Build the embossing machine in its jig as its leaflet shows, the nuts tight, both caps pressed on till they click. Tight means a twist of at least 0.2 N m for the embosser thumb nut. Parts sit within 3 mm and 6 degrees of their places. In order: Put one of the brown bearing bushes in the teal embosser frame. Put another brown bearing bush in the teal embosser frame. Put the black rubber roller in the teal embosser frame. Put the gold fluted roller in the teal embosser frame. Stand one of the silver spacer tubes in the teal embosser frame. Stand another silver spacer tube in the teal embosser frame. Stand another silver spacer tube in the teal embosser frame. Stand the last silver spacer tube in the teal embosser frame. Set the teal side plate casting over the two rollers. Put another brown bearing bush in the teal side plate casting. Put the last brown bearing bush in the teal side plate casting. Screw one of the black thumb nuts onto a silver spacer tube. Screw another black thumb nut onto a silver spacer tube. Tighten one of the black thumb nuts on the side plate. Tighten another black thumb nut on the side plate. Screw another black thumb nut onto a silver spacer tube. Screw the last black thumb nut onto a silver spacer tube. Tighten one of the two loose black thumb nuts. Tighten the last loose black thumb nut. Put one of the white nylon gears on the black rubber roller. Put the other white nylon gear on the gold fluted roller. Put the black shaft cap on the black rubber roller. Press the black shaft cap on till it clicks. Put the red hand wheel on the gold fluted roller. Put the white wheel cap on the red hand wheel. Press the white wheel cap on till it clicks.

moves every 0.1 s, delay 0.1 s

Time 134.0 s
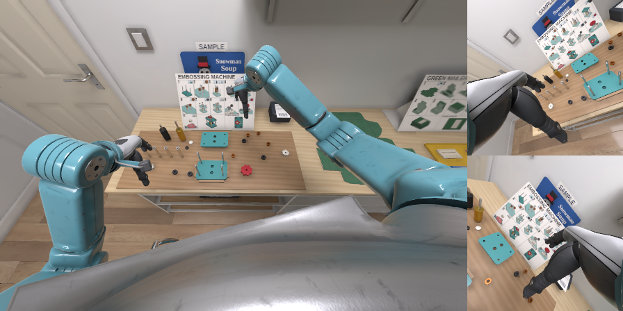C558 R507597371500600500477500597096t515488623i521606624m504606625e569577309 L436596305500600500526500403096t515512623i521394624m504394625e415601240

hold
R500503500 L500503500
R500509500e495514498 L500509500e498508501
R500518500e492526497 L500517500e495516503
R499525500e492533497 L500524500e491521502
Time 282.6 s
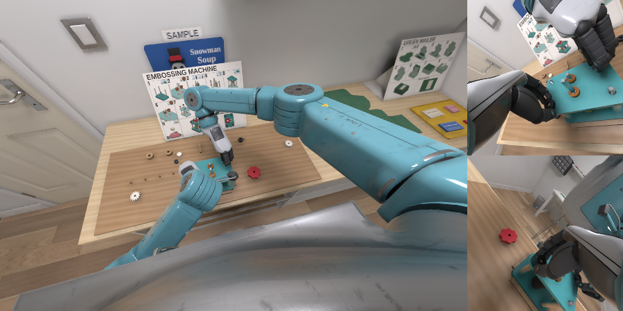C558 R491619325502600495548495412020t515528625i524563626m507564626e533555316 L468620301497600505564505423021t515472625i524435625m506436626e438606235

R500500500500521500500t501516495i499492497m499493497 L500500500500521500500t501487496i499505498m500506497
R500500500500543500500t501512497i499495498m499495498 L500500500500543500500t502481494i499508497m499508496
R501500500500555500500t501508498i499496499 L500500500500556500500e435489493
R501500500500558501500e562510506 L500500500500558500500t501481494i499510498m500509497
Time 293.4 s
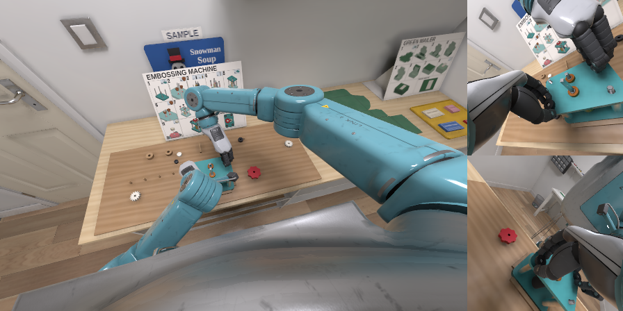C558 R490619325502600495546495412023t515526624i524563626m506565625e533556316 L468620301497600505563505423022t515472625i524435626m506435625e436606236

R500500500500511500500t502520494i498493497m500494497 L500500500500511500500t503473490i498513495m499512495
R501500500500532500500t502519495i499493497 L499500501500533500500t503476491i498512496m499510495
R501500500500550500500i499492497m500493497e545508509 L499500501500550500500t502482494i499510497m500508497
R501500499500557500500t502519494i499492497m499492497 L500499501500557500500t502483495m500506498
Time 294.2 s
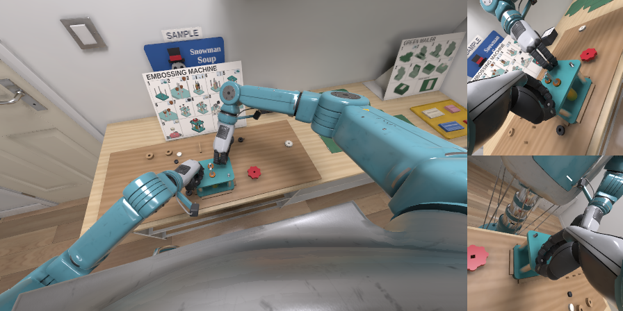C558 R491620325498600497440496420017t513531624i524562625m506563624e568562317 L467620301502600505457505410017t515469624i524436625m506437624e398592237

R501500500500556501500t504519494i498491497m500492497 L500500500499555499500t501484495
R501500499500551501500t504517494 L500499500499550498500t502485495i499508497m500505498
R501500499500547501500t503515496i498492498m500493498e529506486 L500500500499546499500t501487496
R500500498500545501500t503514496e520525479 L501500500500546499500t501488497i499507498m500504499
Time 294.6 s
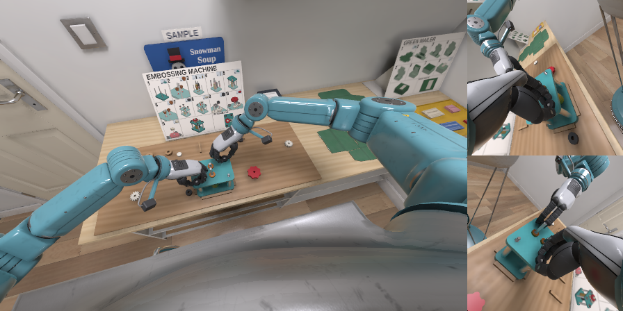C558 R491619325496600500401496484017t514531624i524563625m506563624e585562312 L467620302505600501407505464018t515469624i524436625m506437625e390580249

R499500498500546501500e509544470 L501500500500548500500t501487496i499508498m500505498
R500501499500550500500t503513496i499493498m500493497e497551467 L501500500500550500500t501486496e524493537
R500501500501555500500t503512497m500494497 L501500500499554500500
R500500500501558500500t503511497i499494498 L501500499499557500500
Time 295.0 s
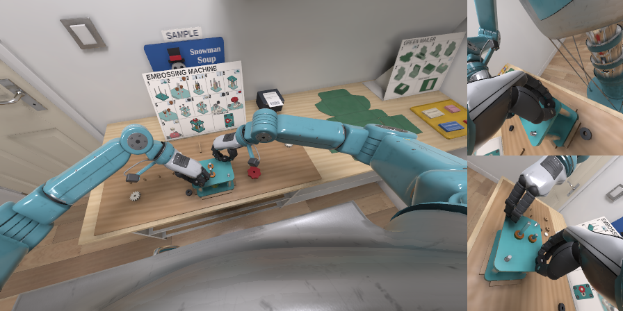C558 R491619325496600502413496549017t514531624i524563625m506563625e585580300 L467620302505600498405505532018t515469624i524436625m506437624e399576264

R500500500501559500500t503510497m500495498 L501500499500559500500
R500500500501549500500 L501499499500548500500
R500499500501528499500t503512497 L501499499500526501500
Rt503513496i499493498m500495498 L500500499500509501500
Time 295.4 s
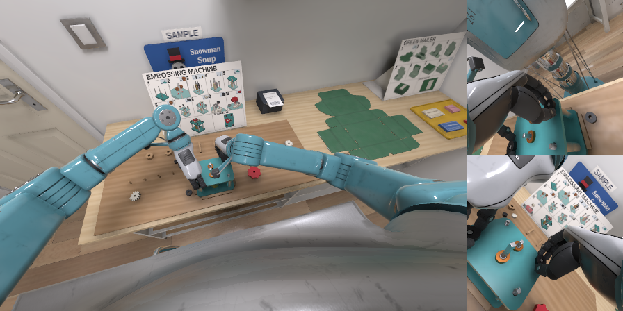C558 R491619325498600504468495594018t514530624i524562625m506563624e571591293 L467620302503600495449506586017t515470624i524437625m506437624e411572276

Rt503514496 Lt500487496m500503499
Li499507498
R500500500t502511497i499494498 Lt500490497i499505498
Rt501504499i499498499m500498499 L500500499500499501500t500496499i500502499m500501499
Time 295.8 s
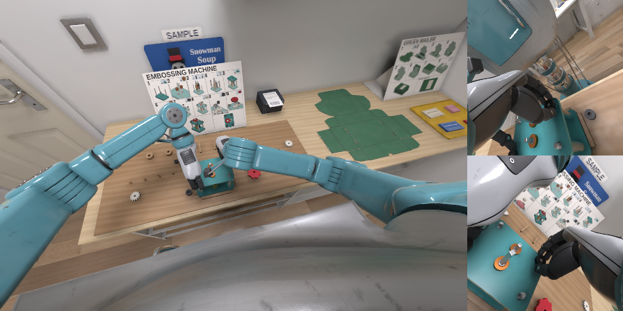C558 R491619325499600505471495595018t515530624i525562625m506563624e570591294 L467620302503600495453506588018t515470624i524437625m506437624e412572276

R500499500500497500500t500499500i500501500m500501500 L500500499500496501500t500501500i500499500m500499500
R500497500500479500500t500499500i500501500 L500498499500479500500t500501500i500499500
R500495500500458500500t500498500i500502500m500502500e538475515 L500495499500459500500t500501500i500498500m500498500
R501495500500446500500t500498500i500502500m500502500e543465519 L499495499500447500500t500502500i500498500m500498500
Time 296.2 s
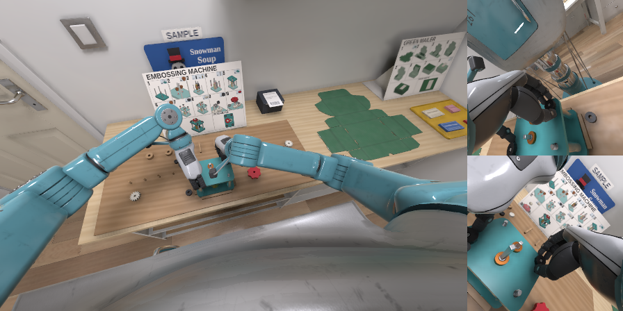C558 R491618325498600505444495583022t515527624i525564625m506565625e577587296 L467619302503600496429505571022t515473624i524435625m506436625e406574271

R501496500499444500500t500496500i500505500m500505500e535461521 L499496499500444500500t501504500i500495500m500495500
R501498500499446501500i500505500e521463521 L499498499500445500500t500504500
R501498501499447501500 L500498499500447499500
R501499501499449501500i499502500 L500499499501449499500m501498501
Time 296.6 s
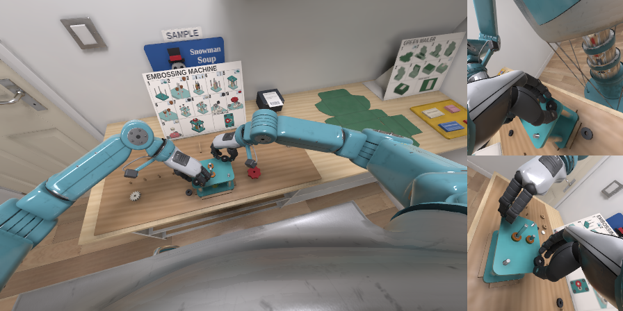C558 R491618325497600502402496520030t515524624i525569625m506569625e587572305 L467618302505600499400505501030t515476624i524430625m506431625e392578255

R500499502499451501500 L500500499501451499500
R499500501499450501500 L501501499500450500500
R499501501499447500500m500501501 L501502499500447500500
R499503500499444500500 L501503500501445500500
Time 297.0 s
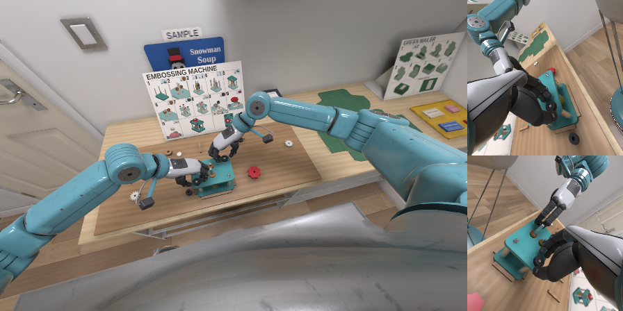C558 R491618326496600498413495451031t515524624i524570625m506570625e577567312 L467618301504600502425504434031t515476624i524430625m507430626e391584243

R499505500499443500500 L501505500501444500500
R499505500500453500500 L500504500501453499500
R499502500500474500500 L500502500501474500500
L500501500500491501500
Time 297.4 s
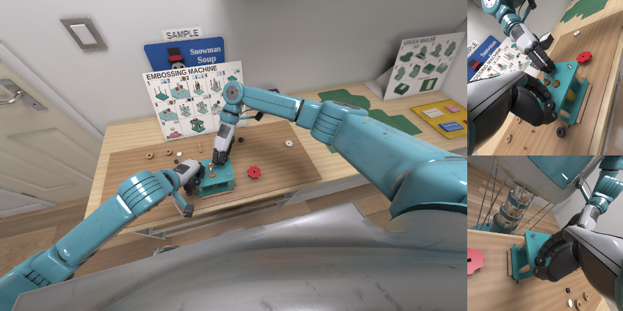C558 R490619325497600495458494409032t515524624i524570625m506571626e559565316 L467620301503600505476506403031t515476624i524430625m507430626e403596236

hold
hold
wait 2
Rt500505500i500496500m500494500 L500500500500501500500t500495500i500504500m500506500
R500501500500501499500t500510500i500490500m500489500 Lt500489500i500510500m500511500
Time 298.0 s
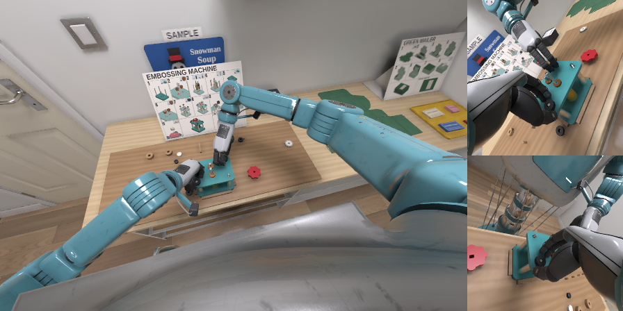C558 R490619325497600495459495409032t515524624i524570625m506570626e558565316 L468620301502600505478505403031t515476624i524430625m507430626e403596237

Rt500511500i500489500m500487500 L500500500t500488500i500511500m500512500
R500500500500501500500t500509500m500494499 L500500500500501500500t500497499i499501500m500502499
R501500500t501506498i499498499m500496498 Lt502484494i498504497m499507495
R501501500500501500500t502521492i498492496m499490494 Lt503471487i497511495m499513492
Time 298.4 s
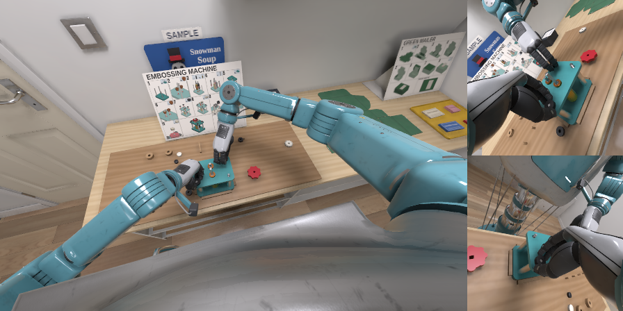C558 R490619325498600495458495410019t515529625i524563626m506562627e558565316 L468620301502600505476505403019t515471625i524436626m507436626e403596237

Rt504533485i497485494m499484491 Lt503473490i498511496
R500500500500504500500t505535484i498483494m499482491 L500499501500504500500t502476491i498511497m499513495
R500500500500521500500t505535483i498483493e523501498 L500500501500521500500t503473489i498513496m499515494
R501500499500538500500 L500500500500538500500t502475491i499511497m499513495
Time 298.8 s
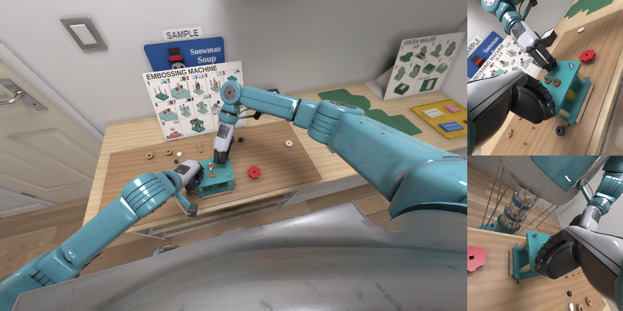C558 R491619325498600496453495412016t515531624i524562625m505562625e562565316 L468620301502600505471505404016t516469624i523437625m506437625e400593237

R501500499500540501500m500482491 L500499500500540500500t502472488i498513496m500514494
R500499499500533501500i496484494 L501499500500533499500t502469486i498515495m500515493
R500499499500528500500 L501500500500528499500t500475490i498511496m500512495
R500499500500527500500 L501500500500527499500t500474490i498512496
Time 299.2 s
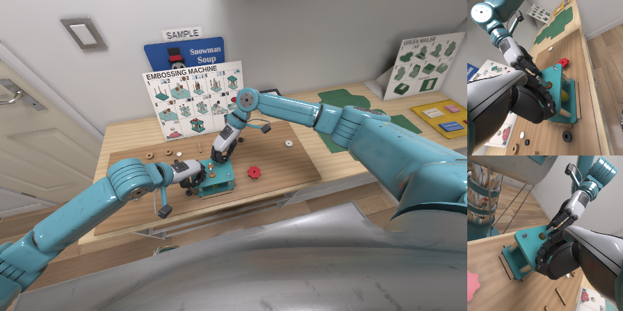C558 R491619325496600498416496447015t513531624i525561625m507562625e576567312 L467620301504600503428505431016t517469624i524437625m506438625e390584242

R500499500500527501500 L501500500500527500500t500470487i498514495m499514493
R500499500500526501500 L501500500500526500500t501467485i498515494m499516492
R500499500500520501500t509535484 L501500500500520499500t501465484i497516494m499517492
R500499501500513500500 L501499499500514499500
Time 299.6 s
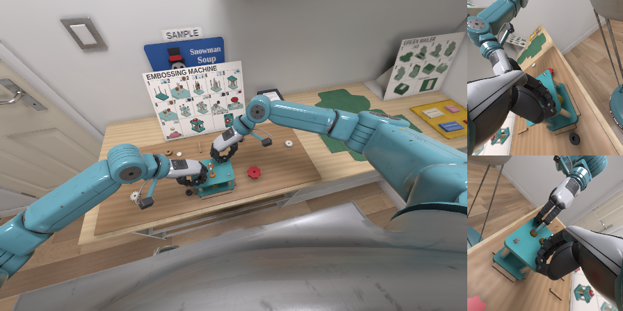C558 R491619325495600500402495480015t511531623i525561625m507563626e584568309 L467620302505600502408505461015t518469624i524438625m505439625e388579248

R500500501500510500500e505497499 L501499499500510500500t499466484m501515493
R500500500500500500500e500500500 L500500500500500500500
Rt512535484
Lt497466483i498517493
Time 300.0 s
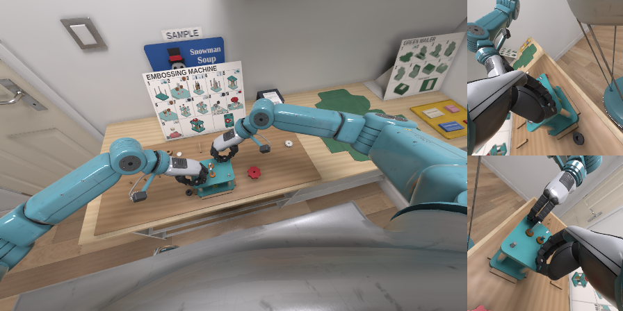C558 R491619325495600500401495487016t511531624i525561625m508563626e584568309 L467620302506600502406506468015t519468624i523437625m506439625e388578248

hold
hold
Lt496466484
R500500500500505500500 L501500499500505500500
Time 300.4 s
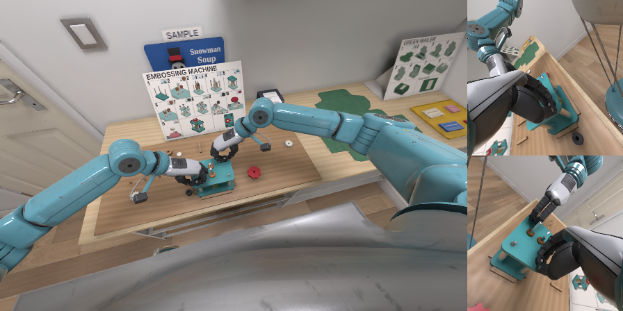C558 R491619325495600500401495486016t512531624i525561625m508563626e584568309 L467620302506600502406506467015t519468624i524437625m506438625e388578248

R500500500500515500500t512535483 L501499499500515500500
R501500500500523500500 L501499499499524501500
R501500500500525500500 L501499499499527501500t495466484
R500500500500521500500 L501499499500523500500
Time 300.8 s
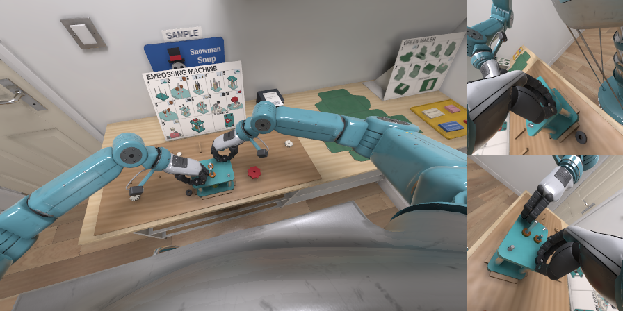C558 R491619325495600501401495512016t513531624i525561625m508563626e587570306 L467620302505600500400505493016t519468624i524437625m506438625e390576254

R500500500500512500500 L501499499500513499500
R500500500500505500500t513535483 L501499499500505500500
Lt494466483i498516494
hold
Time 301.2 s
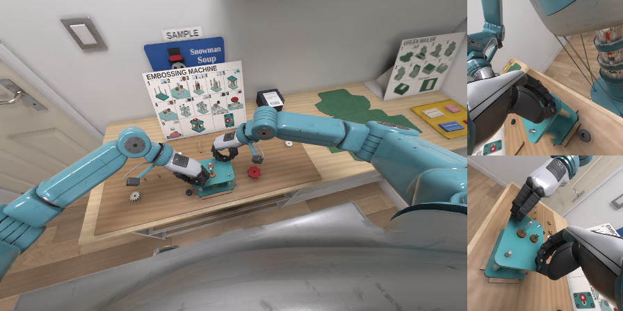C558 R491619325495600502403495522016t512531624i525562625m508563626e588571305 L467620302505600499400505504016t518469624i524437625m507438625e392576256

hold
Rt514535483i496483493m497480490
R501500499500500500500t509520493i497490497m498489495 L501499499500500500500t496480493i499508497m499509496
R501500499500498500500t501502500i500499500m501499500 L501499500500498500500t500498500i500501500m500501500
R500500499500496500500t499499500i501500500m503502501 L500499500500496500500t500501500i500499500m500499500
